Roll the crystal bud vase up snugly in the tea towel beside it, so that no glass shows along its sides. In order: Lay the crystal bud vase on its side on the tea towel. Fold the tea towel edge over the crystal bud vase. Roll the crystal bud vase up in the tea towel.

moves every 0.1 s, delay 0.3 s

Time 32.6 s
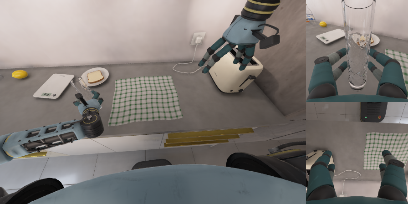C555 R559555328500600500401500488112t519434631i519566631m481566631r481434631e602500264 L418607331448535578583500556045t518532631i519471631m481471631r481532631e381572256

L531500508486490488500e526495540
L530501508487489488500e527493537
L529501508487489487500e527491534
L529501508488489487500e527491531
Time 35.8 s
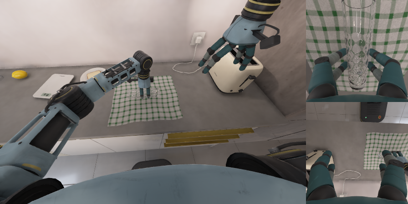C556 R559555328500600500401500488112t519434631i519566631m481566631r481434631e601500263 L488622352499600500489500599045t518532631i519471631m481471631r481532631e435570296

hold
hold
L498498498
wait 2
L498499498
hold
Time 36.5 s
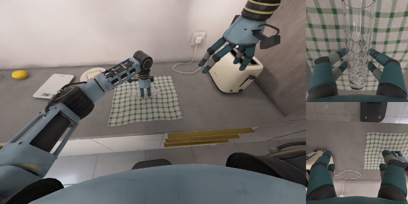C556 R559555328500600500401500488112t519434631i519566631m481566631r481434631e601500263 L488622352500600501489499599045t518532631i519471631m481471631r481532631e434570296

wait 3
L499500499
L499501499
L499503498
L499502498
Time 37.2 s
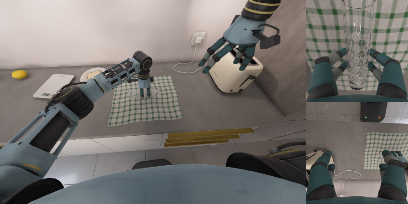C556 R559555328500600500401500488112t519434631i519566631m481566631r481434631e601500263 L488623352500600501489499599045t518532631i519471631m481471631r481532631e434570296

L499502498
L499501499
L499501499
hold
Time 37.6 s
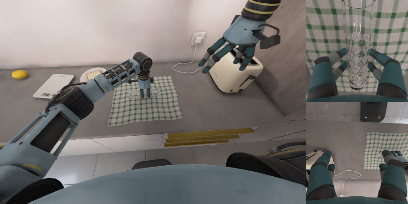C556 R559555328500600500401500488112t519434631i519566631m481566631r481434631e601500263 L488624352500600500489499599045t518532631i519471631m481471631r481532631e434571296

L500501498
hold
L499501498
L499500499
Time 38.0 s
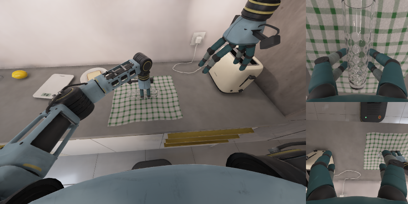C556 R559555328500600500401500488112t519434631i519566631m481566631r481434631e601500263 L488625352500600500489499599045t518532631i519471631m481471631r481532631e434571296

L499500499
L499500499
hold
L499500498
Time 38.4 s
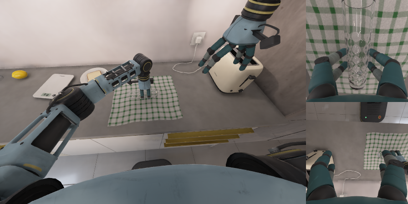C556 R559555328500600500401500488112t519434631i519566631m481566631r481434631e601500263 L488625352500600500489499599045t518532631i519471631m481471631r481532631e435571296

L499500498
L499500498
L499500498
L499501499
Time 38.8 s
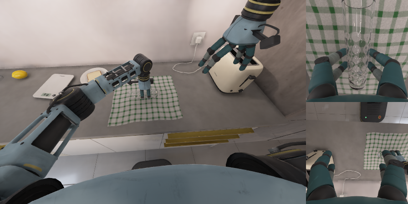C556 R559555328500600500401500488112t519434631i519566631m481566631r481434631e601500263 L488626352500600501489499599045t518532631i519471631m481471631r481532631e435571296

L499498499
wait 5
L499500498t500491499i500518495m500516496r500483496
Lt500496500i500508499m500507499r500492499
Lt500501500i500499500m500499500r500501500
Lt500502500i500497500m500497500r500503500
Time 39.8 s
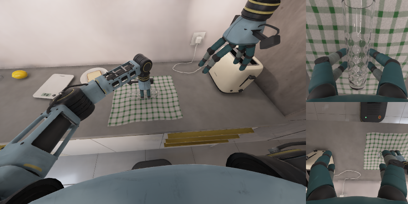C556 R559555328500600500401500488112t519434631i519566631m481566631r481434631e601500263 L488626352500600501489499599046t518533631i519471631m481471631r481533631e435571296

L499500499t500504500i500496500m500496500r500504500
Lt500512500i500485500m500485500r500512500
Li500487500m500487500r500510500
Lt500506500i500491500r500507500
Lr500502500
Lm500499500
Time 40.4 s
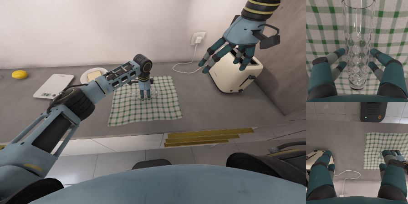C556 R559555328500600500401500488112t519434631i519566631m481566631r481434631e601500263 L488626352500600501489499599068t518543631i519459632m481459631r481542631e435571296

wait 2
L499491499
L499481499
L499469499
L498462496499500500500
